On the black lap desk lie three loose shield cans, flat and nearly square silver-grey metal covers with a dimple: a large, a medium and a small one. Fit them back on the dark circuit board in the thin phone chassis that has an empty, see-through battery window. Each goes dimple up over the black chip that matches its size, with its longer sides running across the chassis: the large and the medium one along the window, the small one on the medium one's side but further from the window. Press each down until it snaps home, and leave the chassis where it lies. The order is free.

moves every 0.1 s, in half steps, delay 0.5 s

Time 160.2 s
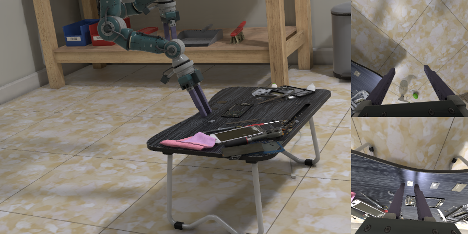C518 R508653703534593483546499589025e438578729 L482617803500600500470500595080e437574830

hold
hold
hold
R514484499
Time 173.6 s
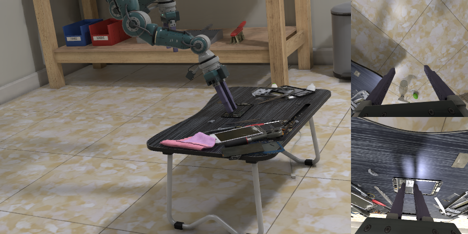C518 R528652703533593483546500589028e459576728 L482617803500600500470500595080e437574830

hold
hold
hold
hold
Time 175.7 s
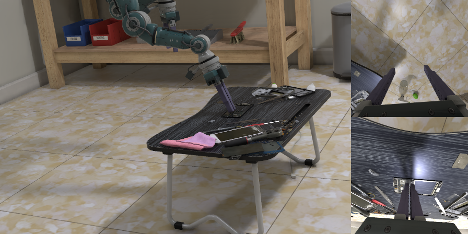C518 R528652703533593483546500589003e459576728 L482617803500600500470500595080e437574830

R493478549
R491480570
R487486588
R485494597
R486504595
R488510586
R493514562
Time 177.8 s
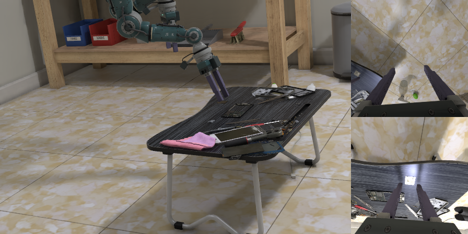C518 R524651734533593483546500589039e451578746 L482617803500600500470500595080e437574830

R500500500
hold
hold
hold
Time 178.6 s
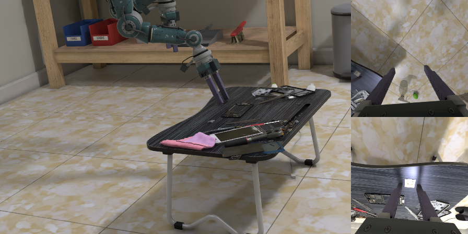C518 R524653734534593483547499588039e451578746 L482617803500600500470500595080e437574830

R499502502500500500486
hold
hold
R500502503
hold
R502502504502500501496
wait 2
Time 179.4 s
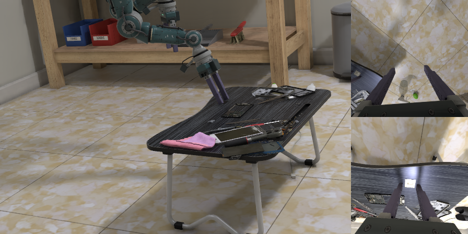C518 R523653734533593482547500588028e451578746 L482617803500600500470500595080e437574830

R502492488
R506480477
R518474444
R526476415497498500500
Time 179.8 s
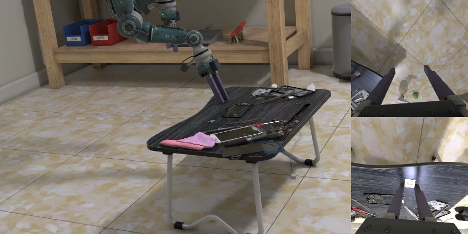C518 R524653735533593483547499588028e451578746 L483617803500600500470500595080e437574830

R533486395
R531496391
R530504395
R529508402
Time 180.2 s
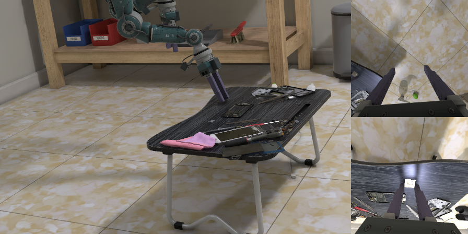C518 R524651732533593483547499588028e452578745 L482617803500600500470500595080e437574830

R524510427
R516510453
R505508481
R501504496
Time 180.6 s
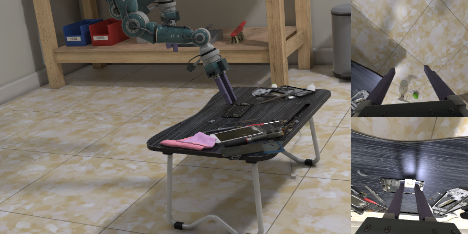C518 R531649710533593483546500589028e459576732 L482617803500600500470500595080e437574830

hold
hold
hold
R501500498
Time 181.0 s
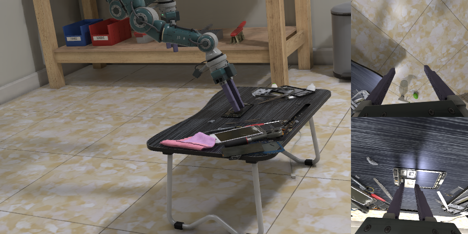C518 R534651699533593483546500589028e465573726 L482617803500600500470500595080e437574830

R501502498500498500500
hold
R501502498
R501504498
hold
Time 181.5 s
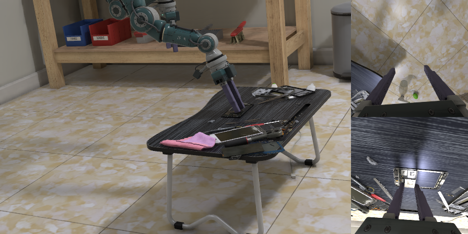C518 R534651699533593483546500589028e466573725 L482617803500600500470500595080e437574830

R500504500
R500504500
R500506500
hold
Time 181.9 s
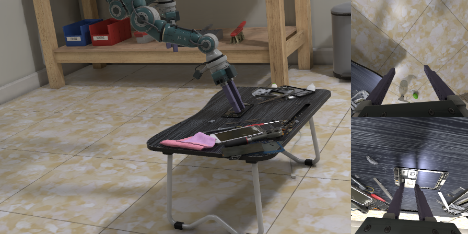C518 R535651699533593483545500589028e466573725 L482617803500600500470500595080e437574830

R500500500
hold
hold
hold
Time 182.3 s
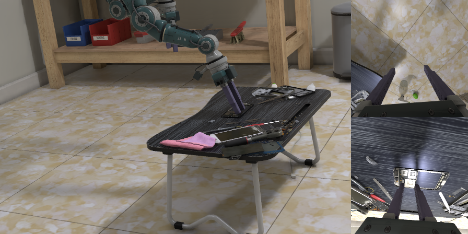C518 R535652698533593483545500589028e467572725 L482617803500600500470500595080e437574830

hold
hold
hold
hold
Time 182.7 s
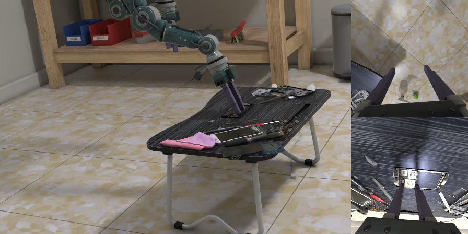C518 R535652698533593483545500589028e467572725 L482617803500600500470500595080e437574830

R500498500500500500514
R500498500500500500505
hold
hold
R500500500
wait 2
R500496500
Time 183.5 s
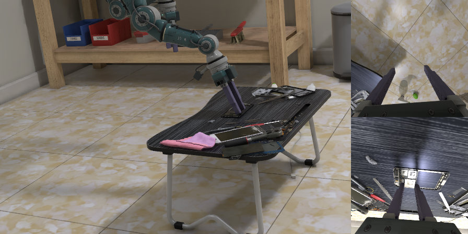C518 R535652698533593483545500589028e467572725 L482617803500600500470500595080e437574830

R500492500500500500475
R500492500
R500496500
hold
hold
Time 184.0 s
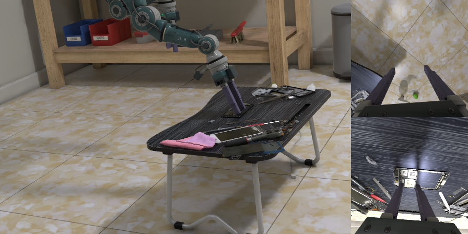C518 R535652698533593483545500589033e467572725 L482617803500600500470500595080e437574830

hold
R500502500
R500504500
R500504500
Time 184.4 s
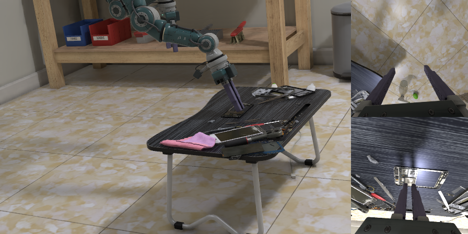C518 R535651698533593483545500589005e466573725 L482617803500600500470500595080e437574830

R500504500
R500504500
R500504500
R501504498
R500504500
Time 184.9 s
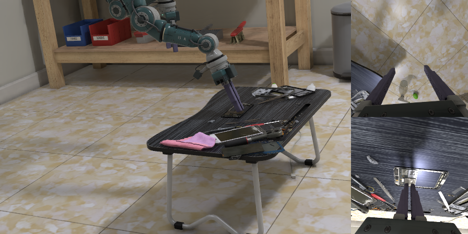C518 R535651698533593483545500589005e467573725 L482617803500600500470500595080e437574830

R500500500
hold
hold
hold
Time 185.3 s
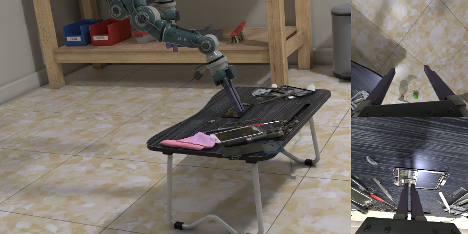C518 R535652698533593483545500589005e467572725 L482617803500600500470500595080e437574830

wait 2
R500492500
R499480502500500500540
R493460502500500500540
R485444506500500500540
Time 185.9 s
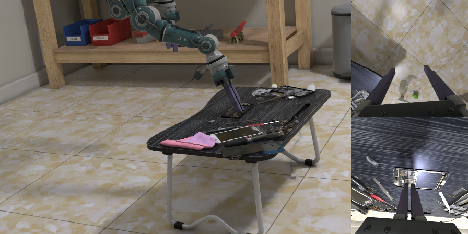C518 R535652698533593483545500589005e467572725 L482617803500600500470500595080e437574830

R470432514500500500540
R457428521500500500540
R448432525500500500540
R451444524500500500540
R468466517502500501537
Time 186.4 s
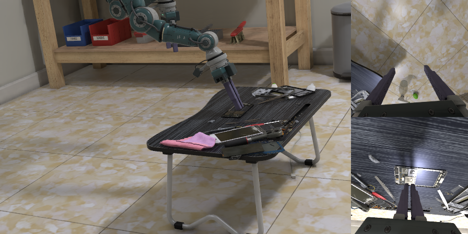C518 R534647699533593483545500589011e462574725 L482617803500600500470500595080e437574830

hold
hold
hold
hold
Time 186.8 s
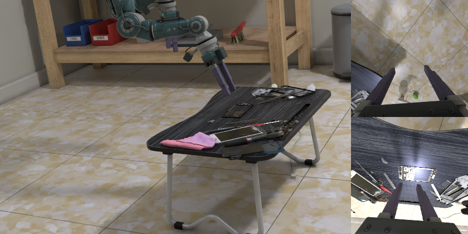C518 R527635702534592483545500589043e453577726 L482617803500600500470500595080e437574830

hold
hold
hold
hold
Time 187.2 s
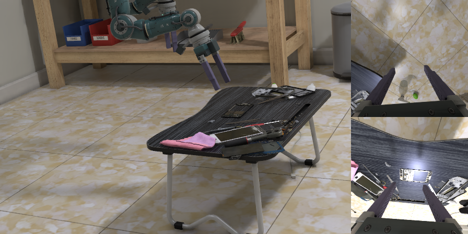C518 R523630704533593483545500589080e449577727 L482617803500600500470500595080e437574830

hold
hold
hold
hold
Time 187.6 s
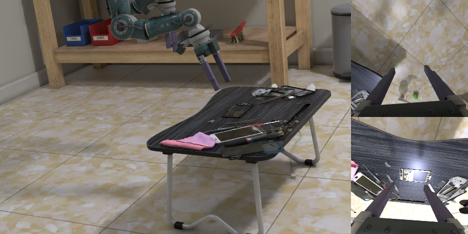C518 R523630704533593483545500589080e449577727 L482617803500600500470500595080e437574830

hold
hold
hold
hold
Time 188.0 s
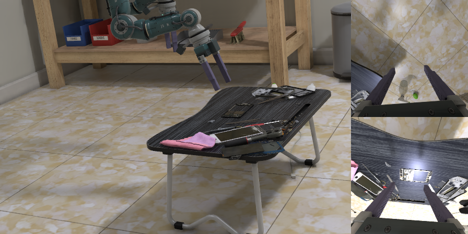C518 R523630704533593483545500589080e449577727 L482617803500600500470500595080e437574830

done
